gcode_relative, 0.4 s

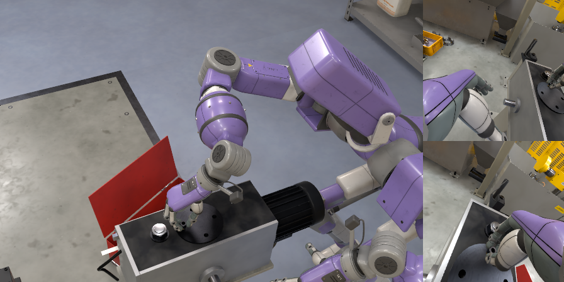R 651 -46 644, 0 0 -100, 97 -25 0, 7, tips 16 36 124, 24 59 125, 6 57 125, -10 41 59. L 489 177 676, 7 -74 -66, -91 -32 27, 96, tips 15 12 123, 21 -106 124, 4 -106 125, -13 -107 122. Camera 959 648 1690, -33 -62 -71, -90 43 4

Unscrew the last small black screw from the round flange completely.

T1 G91 G1 X0.9 Y-1.0 Z-0.1 A-0.2 B0.2 C42.8 S0.0
T1 M100 (thumb) -0.9 -3.8 2.1
T1 M100 (index) -0.2 1.4 0.6
T1 M100 (middle) -0.1 1.0 0.6
T1 M100 (ring) 0.0 1.1 -1.7
